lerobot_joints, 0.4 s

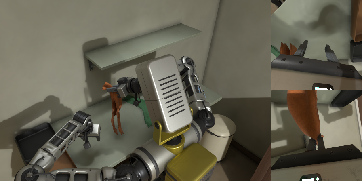R joints 119 31 -83 125 -120 77 -100, 441 1 271, 83 35 -43, -38 92 0, 6. L joints 117 61 -103 128 -81 72 -155, 383 169 85, 24 -23 -94, 68 73 -1, 60. Torso joints 223. Base. Camera -303 468 917, 61 -52 -60, -65 -76 0
{"right_j1.pos": 118.5, "right_j2.pos": 30.8, "right_j3.pos": -83.0, "right_j4.pos": 124.7, "right_j5.pos": -120.4, "right_j6.pos": 76.8, "right_j7.pos": -99.9, "right_grip.pos": 6, "left_j1.pos": 116.9, "left_j2.pos": 60.6, "left_j3.pos": -103.5, "left_j4.pos": 128.1, "left_j5.pos": -81.4, "left_j6.pos": 71.9, "left_j7.pos": -155.5, "left_grip.pos": 54, "t1.pos": 222.6, "forward.pos": 0.0, "left.pos": 0.0, "turn_left.pos": 0.0}

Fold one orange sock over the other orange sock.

{"right_j1.pos": 124.1, "right_j2.pos": 27.4, "right_j3.pos": -78.3, "right_j4.pos": 117.6, "right_j5.pos": -114.3, "right_j6.pos": 78.9, "right_j7.pos": -103.8, "right_grip.pos": 4, "left_j1.pos": 116.9, "left_j2.pos": 60.6, "left_j3.pos": -103.5, "left_j4.pos": 128.1, "left_j5.pos": -81.4, "left_j6.pos": 71.9, "left_j7.pos": -155.5, "left_grip.pos": 54, "t1.pos": 222.6, "forward.pos": 0.0, "left.pos": 0.0, "turn_left.pos": 0.0}
